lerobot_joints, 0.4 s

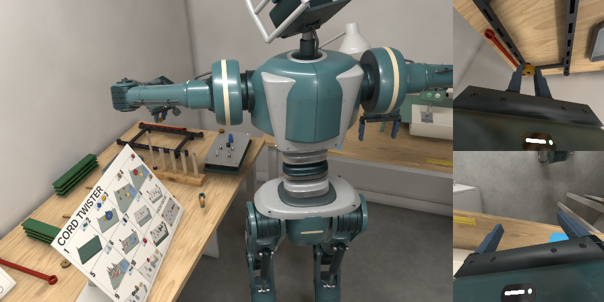R joints 65 88 -92 135 -111 72 -130, 274 -332 111, 0 0 -100, 0 100 0, 110. L joints 74 74 -92 91 56 -56 65, 516 508 130, 41 28 -87, -56 83 0, 24. Torso joints 448. Base. Camera -903 210 869, 84 2 -55, -3 -100 -7
{"right_j1.pos": 64.8, "right_j2.pos": 87.8, "right_j3.pos": -92.0, "right_j4.pos": 134.8, "right_j5.pos": -110.5, "right_j6.pos": 71.8, "right_j7.pos": -129.6, "right_grip.pos": 100, "left_j1.pos": 73.7, "left_j2.pos": 73.6, "left_j3.pos": -92.1, "left_j4.pos": 91.1, "left_j5.pos": 56.5, "left_j6.pos": -56.5, "left_j7.pos": 64.8, "left_grip.pos": 22, "t1.pos": 448.2, "forward.pos": 0.0, "left.pos": 0.0, "turn_left.pos": 0.0}

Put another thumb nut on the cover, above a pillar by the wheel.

{"right_j1.pos": 64.8, "right_j2.pos": 87.8, "right_j3.pos": -91.9, "right_j4.pos": 134.9, "right_j5.pos": -110.5, "right_j6.pos": 71.8, "right_j7.pos": -129.6, "right_grip.pos": 100, "left_j1.pos": 73.1, "left_j2.pos": 70.5, "left_j3.pos": -90.6, "left_j4.pos": 100.5, "left_j5.pos": 51.9, "left_j6.pos": -63.3, "left_j7.pos": 72.8, "left_grip.pos": 18, "t1.pos": 448.1, "forward.pos": 0.1, "left.pos": 0.0, "turn_left.pos": 0.0}
